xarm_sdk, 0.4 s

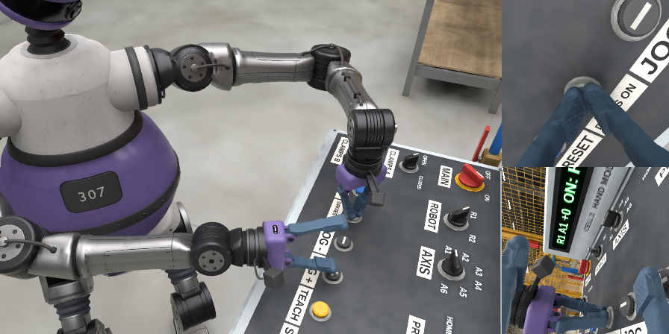R 506 375 1011, 32 95 -3, 0 -3 -100, 100. L 396 493 942, 1 1 -100, 0 -100 -1, 0. Camera 896 69 1602, -70 28 -66, 37 93 0
right.set_servo_cartesian([506.2, 375.1, 1010.7, -91.9, -0.4, -18.4])
right.set_gripper_position(850)
left.set_servo_cartesian([396.0, 493.0, 941.9, -179.7, -0.4, 0.1])
left.set_gripper_position(0)

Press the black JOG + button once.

right.set_servo_cartesian([505.9, 374.7, 986.6, -92.0, -0.3, -18.4])
left.set_servo_cartesian([396.1, 493.1, 934.2, -179.8, 0.0, 0.1])
